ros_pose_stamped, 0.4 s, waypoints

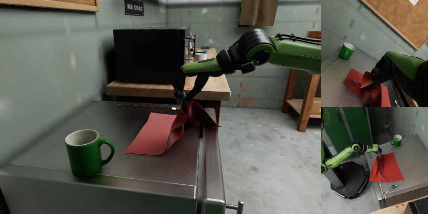R 437 -278 152, 37 -5 -93, 92 -11 38, 0, tips 15 39 126, 21 52 126, 4 53 126, -13 47 122. Camera 389 282 354, 18 -91 -37, -98 -19 -2
pose: {position: {x: 0.4371, y: -0.2779, z: 0.1517}, orientation: {x: 0.735, y: 0.650, z: 0.127, w: 0.144}}
gripper: {position: 0.0000}
thumb: {thumb_x: 0.0155, thumb_y: 0.0386, thumb_z: 0.1259}
index: {index_x: 0.0212, index_y: 0.0519, index_z: 0.1261}
middle: {middle_x: 0.0040, middle_y: 0.0527, middle_z: 0.1264}
ring: {ring_x: -0.0127, ring_y: 0.0471, ring_z: 0.1219}

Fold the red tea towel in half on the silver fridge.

pose: {position: {x: 0.4471, y: -0.2771, z: 0.1515}, orientation: {x: 0.758, y: 0.630, z: 0.102, w: 0.131}}
thumb: {thumb_x: 0.0163, thumb_y: 0.0556, thumb_z: 0.1204}
index: {index_x: 0.0200, index_y: 0.0410, index_z: 0.1223}
middle: {middle_x: 0.0044, middle_y: 0.0477, middle_z: 0.1237}
ring: {ring_x: -0.0125, ring_y: 0.0469, ring_z: 0.1212}
